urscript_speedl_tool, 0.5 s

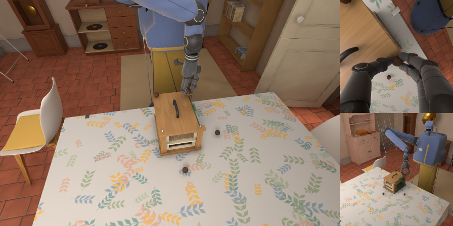R 95 588 715, -1 100 0, 51 0 86, 14, tips 0 -20 175, 15 15 176, -15 17 177. Base. Camera 785, 0 73 68, 100 0 0

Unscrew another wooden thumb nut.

speedl(in_tool([-0.004, -0.002, 0.001, 0.00, 0.00, -1.81]), a=5)
rq_move(255)
set_thumb([0.000, 0.000, 0.000])
set_index([0.000, 0.000, 0.000])
set_middle([0.000, 0.000, 0.000])
set_base([0.000, 0.000, 0.000])
